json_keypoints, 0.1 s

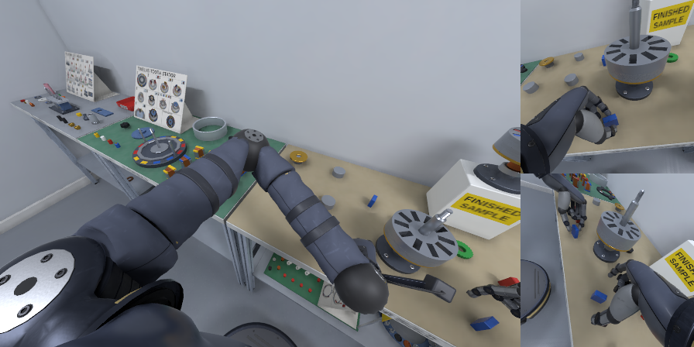R 401 -366 62, -15 14 -98, 67 74 0, 56, tips 15 -2 125, 15 96 125, 7 43 74, -10 41 66, -22 40 59. L 390 -126 38, 9 -39 -91, -98 -21 -1, 10, tips 15 -28 124, 16 -62 126, 6 -43 74, -10 -40 66, -21 -39 60. Base. Camera 123 38 520, 64 34 -69, 47 -88 0
{"right": {"points": [419.2, -382.1, 179.5, 375.6, -394.1, 61.9, 426.9, -337.6, 61.9], "thumb": [15.0, -1.8, 124.6], "index": [15.4, 95.7, 125.0], "middle": [6.6, 43.3, 74.3], "ring": [-10.2, 40.7, 65.6], "little": [-21.7, 39.6, 59.4]}, "left": {"points": [378.7, -79.0, 147.3, 375.2, -129.4, 37.4, 404.1, -123.0, 37.6], "thumb": [14.8, -27.9, 124.5], "index": [15.6, -61.8, 125.5], "middle": [6.2, -43.0, 74.1], "ring": [-10.2, -40.0, 66.3], "little": [-21.2, -39.0, 60.0]}, "base": [0.0, 0.0, 0.000]}

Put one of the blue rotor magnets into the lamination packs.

{"right": {"points": [419.3, -382.1, 179.5, 375.6, -394.1, 62.0, 427.0, -337.5, 62.0], "thumb": [15.2, -1.8, 124.6], "index": [15.5, 95.4, 125.5], "middle": [6.6, 43.4, 73.6], "ring": [-10.2, 40.7, 65.2], "little": [-21.5, 39.5, 59.4]}, "left": {"points": [378.7, -78.9, 147.3, 378.4, -128.6, 37.4, 401.1, -123.6, 37.6], "thumb": [14.8, -32.9, 124.5], "index": [15.6, -56.8, 125.5], "middle": [6.1, -42.9, 74.3], "ring": [-10.5, -40.1, 66.3], "little": [-20.9, -39.0, 60.4]}}
